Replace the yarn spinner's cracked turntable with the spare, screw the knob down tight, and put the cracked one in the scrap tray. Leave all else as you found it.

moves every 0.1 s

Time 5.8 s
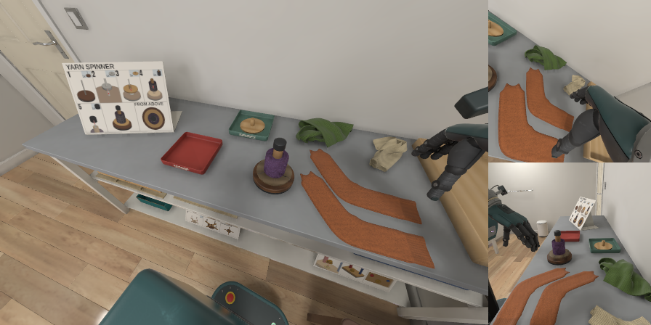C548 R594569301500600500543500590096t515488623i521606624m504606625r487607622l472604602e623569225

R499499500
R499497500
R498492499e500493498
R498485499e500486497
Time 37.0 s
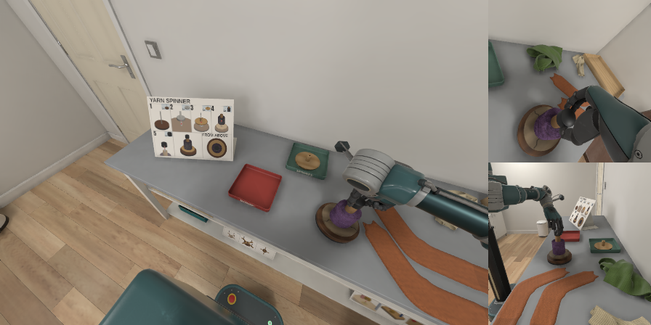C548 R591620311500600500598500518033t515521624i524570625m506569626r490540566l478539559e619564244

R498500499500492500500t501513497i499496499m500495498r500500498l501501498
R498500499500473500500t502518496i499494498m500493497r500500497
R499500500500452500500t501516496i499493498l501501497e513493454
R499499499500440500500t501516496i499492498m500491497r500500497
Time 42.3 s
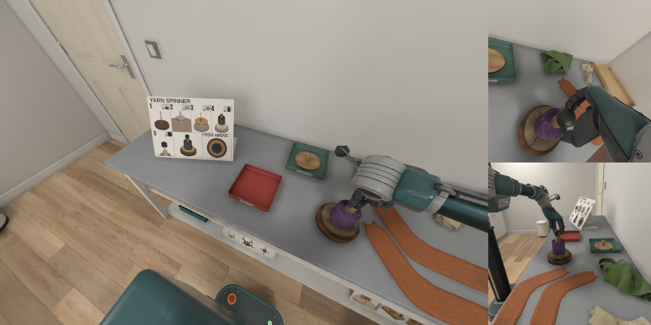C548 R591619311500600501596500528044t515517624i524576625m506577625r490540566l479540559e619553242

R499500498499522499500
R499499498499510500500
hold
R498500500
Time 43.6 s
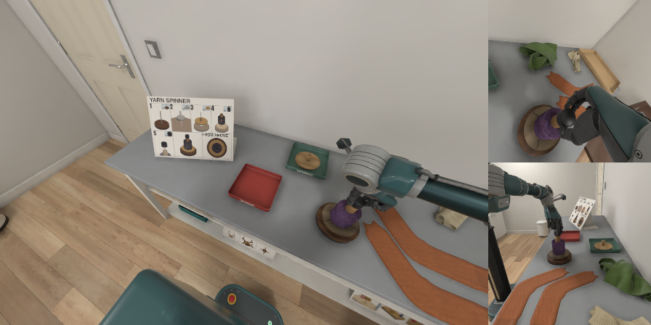C548 R591619311500600500600500509033t515522624i524570625m506569626r490540566l479540559e617553247

R498500500500497500500t501502499i499500500m500498499
R499500499500492500500t501509498i499497499m500496498r500500498l500500499
R499500499500474500500t502517496i499494498m500493497r500500497l500500497
R499500499500454500500t501518496i499492498m500492497e515497456
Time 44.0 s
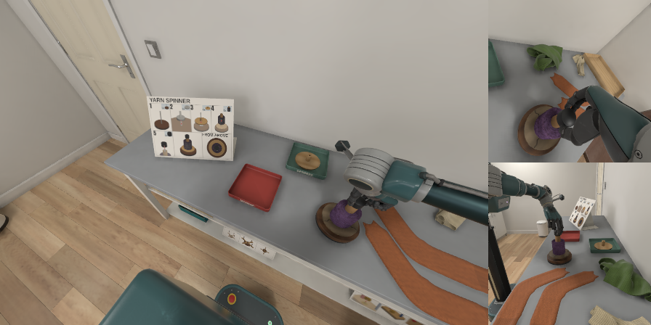C548 R591619311500600500597501525030t515523624i523569625m506568625r490540565l479540558e619553243

R499500499501442500500r500500497
R499499499501440500500r500500497l501501498
R499499499501444500500l501501498e507502446
R499499500500449500500t499515497r500500497l500501498e504497457
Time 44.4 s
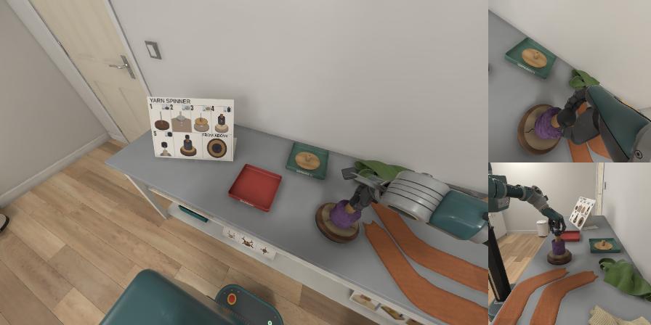C548 R590620311500600499549501587029t516524624i523570625m506568625r490540561l479540555e623553222

R499499500500453500500
R499500499501456501500r500500497l500500498
R499500499501460501500e500498486
R499500499500463501500t499515496r500501498l500501498
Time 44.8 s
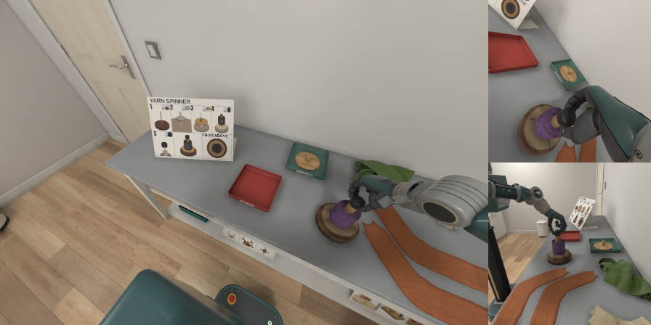C548 R590620311500600500488500599029t515525624i523570625m506569625r490540558l479541553e624553213

R499500500500464500500
R499499499500463501500e500502508
R499499499500462501500r499501499l500500499
R499499499500458500500
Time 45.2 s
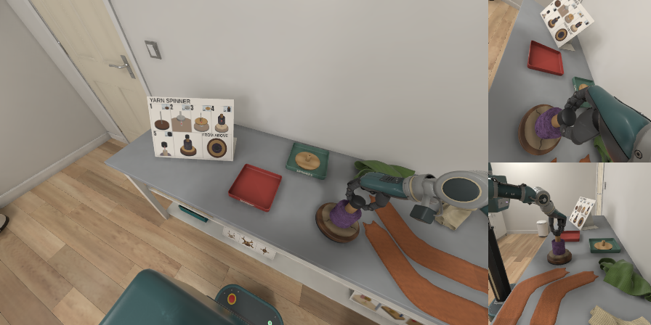C548 R591619311500600500446500584029t515525624i523570625m506569625r490541557l478542552e624553216

R499499499500454500500
R499500499500448500500m499490497r500501499e496505540
R499500499500443500500
R499499499500440500500
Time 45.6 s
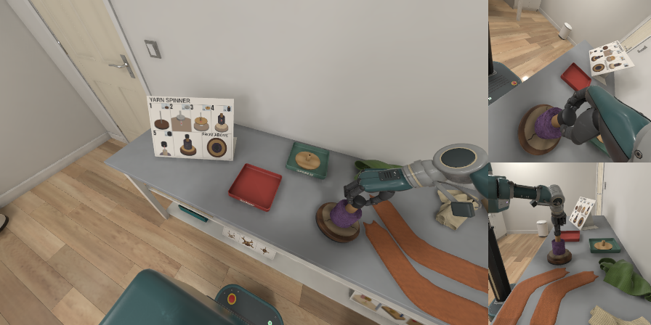C548 R591618311500600501402500522029t514525624i523570625m506569625r490542556l478542551e622554230

R499500499499439500500e485503555
R499500500499439500500
R498500500499440499500e479498550
R498500499500451499500
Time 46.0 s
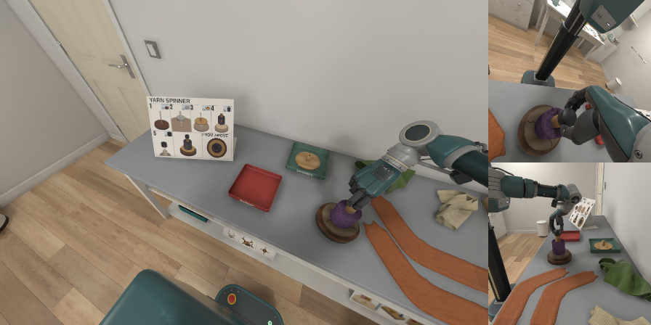C548 R591619311499600500414500449029t514525624i523569625m505569625r490543556l478542551e616556250

R499500499500467499500
R499500499500482500500
hold
hold
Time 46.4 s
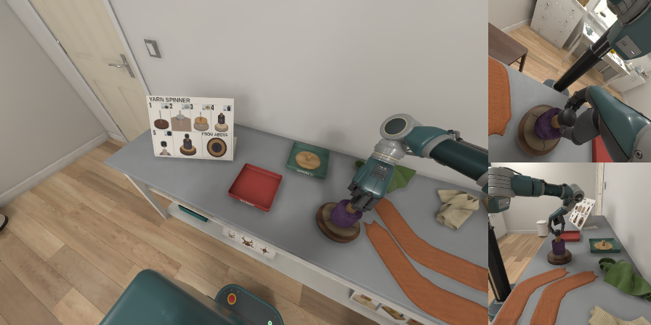C548 R591618311499600500443500418029t514524624i523569625m505568625r490543556l478542551e613555256

Rt500515497i500494499m501492498
Rt500507499i500497500m500496499
R498500500500501499500t501500500i500501500m499500500
R499500500t500499500m499501500
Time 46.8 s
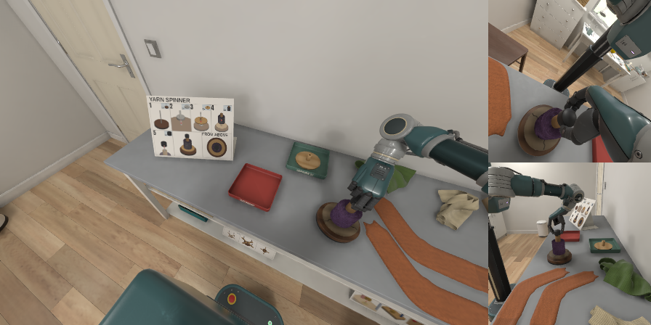C548 R591618311500600500442500418030t514523624i524569625m505569625r490543556l478542551e613555256

R499500500500501500500t500499500i500502500m500502500
R499499499500503500500t500498500i500502500m500502500
R498499499500508500500t500497500i500503500m500503500
R498499499500528500500t501495500i500505500m501505500r500498503l500499501
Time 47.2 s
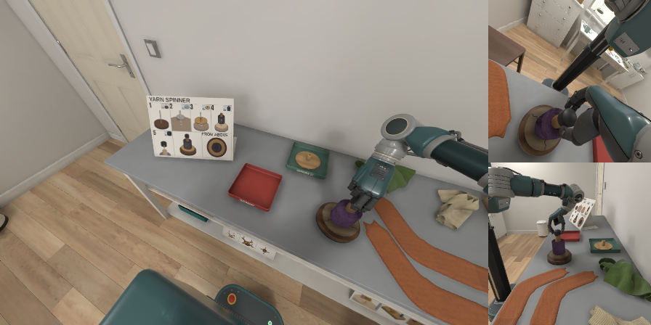C548 R591618311500600500438500422035t514521624i523572625m505572625r490543556l478542551e613555255

R499500499500549500500r500498506l501498505e515502470
R500500498500560500500r500498506l500499504
R499498499500563500500r500500503l500499503
R498498499501563500500r500500502l501498503e516499447
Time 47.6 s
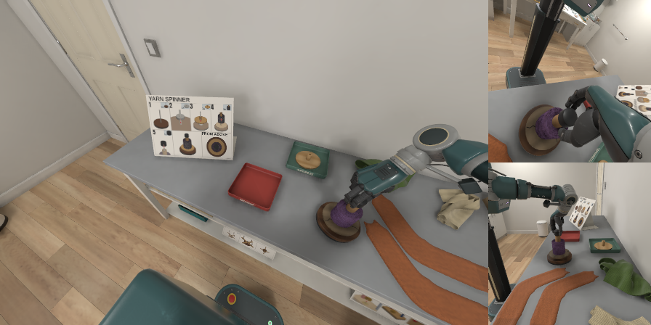C548 R591617311500600499401500486043t515517624i524576625m506576625r490540562l478540555e620555239

R498499500501562500500r500500502
R498499500501558500500l501499503
R498499499501554500500r500500502e504492458
R498499499501549500500r500500502e501486468
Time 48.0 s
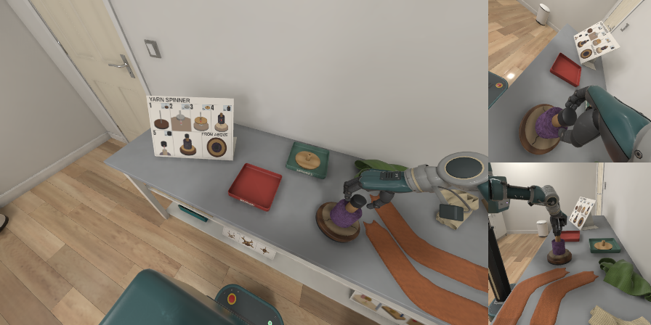C548 R591618311501600499422501563043t515517624i524576625m506576625r490540564l479538558e623553220

R498499500501543501500r500500502l500501501
R498499500501538500500
R498499499500536500500l500501501
R497499499500535500500e501507492
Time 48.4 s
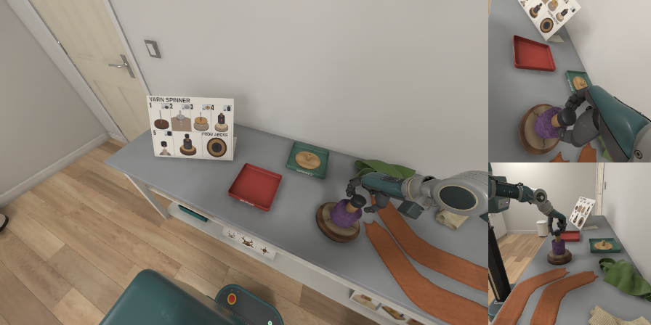C548 R591618311500600499469501595043t515517624i524576625m506576625r490540566l479539559e623549213

R498500499500537500500
R499500499501540499500
R499499501501544499500
R499499501500547500500
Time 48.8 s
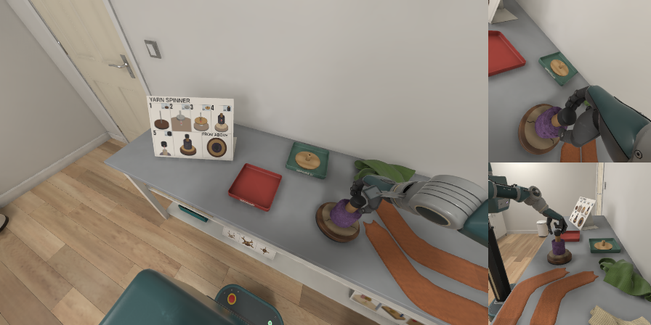C548 R590619311500600500523500597043t515517624i524576625m506576625r490540566l479539560e624552216

R499499501500551500500
R499499501500557499500e492495554
R498499501500557499500
R498499500499549499500
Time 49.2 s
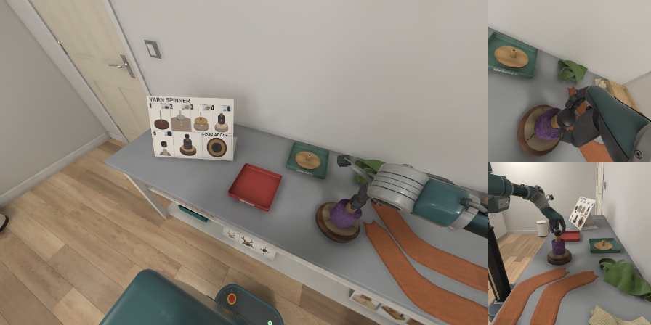C548 R591618311499600501584500554043t515517624i523576625m506576625r490540566l479539560e621551234

R498500499499535499500e489499535
R498500498499518499500
hold
R499499499
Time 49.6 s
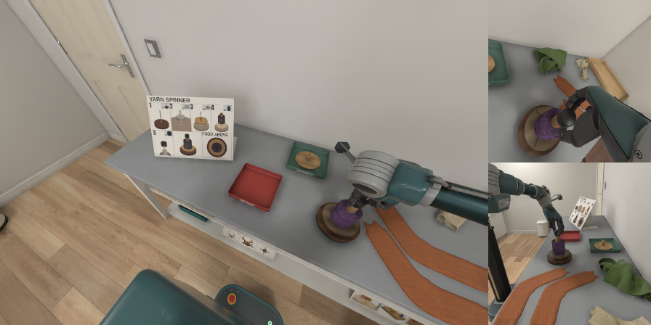C548 R591618311500600501597500525043t515517624i524576625m506576625r490540566l479539560e619551243

hold
hold
hold
Rt500505500i500496500m500495500
